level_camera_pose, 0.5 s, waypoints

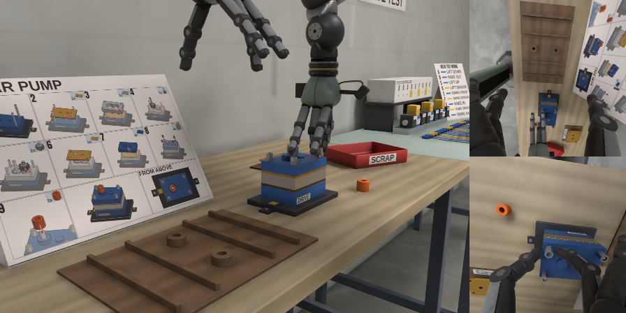R 181 171 884, -1 100 0, -50 0 -86, 22, tips 0 -20 145, 23 103 129, 0 19 147, -23 101 131. L -24 -6 665, 0 100 0, -75 0 66, 126, tips 0 76 145, 23 -103 129, 0 -74 147, -23 -103 129. Base. Camera 287, 0 21 98, 100 1 0
R545543471499600500450500414022t500500500i500500500m500500500r500500500 L494499416500600500425500566126t500500500i500500500m500500500r500500500 B500500500

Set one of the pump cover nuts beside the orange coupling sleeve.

R545543470500600500400500508022t500501500r500502498
